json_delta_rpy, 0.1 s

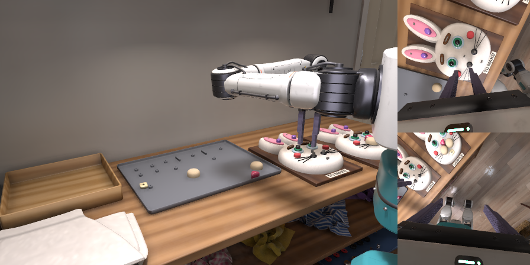R 371 -32 1091, 0 0 -100, 0 -100 0, 128. L 381 324 863, 1 0 -100, -16 -99 0, 34. Base. Camera -638 216 1238, 84 43 -33, 45 -89 -3

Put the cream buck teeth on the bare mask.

{"left": {"position": {"x": -14.0, "y": 18.4, "z": -1.1}, "rotation": {"roll": 0.0, "pitch": 0.1, "yaw": -1.3}, "grip": 0.24}}
